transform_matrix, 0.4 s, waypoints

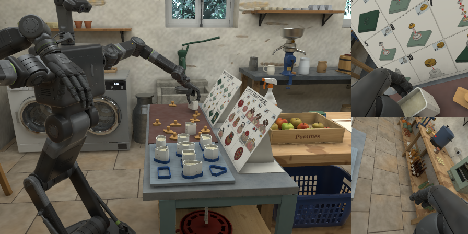R 370 -359 363, 0 0 -100, 100 0 0, 96, tips 15 -12 123, 21 106 124, 4 106 125, -13 107 122, -28 104 102. L 281 739 78, 1 0 -100, -61 -80 -1, 35, tips 15 -21 124, 24 -71 125, 7 -70 126, -10 -41 57, -21 -41 52. Base. Camera 1005 -965 587, -42 85 -32, 89 45 0
right matrix: 0.000 1.000 -0.001 0.370 1.000 0.000 -0.002 -0.359 -0.002 -0.001 -1.000 0.363; gripper: 0.096; thumb: 0.015 -0.012 0.123; index: 0.021 0.106 0.124; middle: 0.004 0.106 0.125; ring: -0.013 0.107 0.122; little: -0.028 0.104 0.102
left matrix: 0.796 -0.606 0.005 0.281 -0.606 -0.796 0.002 0.739 0.003 -0.005 -1.000 0.078; gripper: 0.035; thumb: 0.015 -0.021 0.124; index: 0.024 -0.071 0.125; middle: 0.007 -0.070 0.126; ring: -0.010 -0.041 0.057; little: -0.021 -0.041 0.052
base: 0.000 0.000 0.000

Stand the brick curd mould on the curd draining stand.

right matrix: 0.000 1.000 -0.001 0.369 1.000 0.000 -0.001 -0.359 -0.001 -0.001 -1.000 0.363
left matrix: 0.791 -0.611 0.005 0.280 -0.611 -0.791 -0.001 0.739 0.005 -0.002 -1.000 0.133; gripper: 0.020; thumb: 0.016 -0.040 0.120; index: 0.023 -0.062 0.124; middle: 0.006 -0.062 0.122
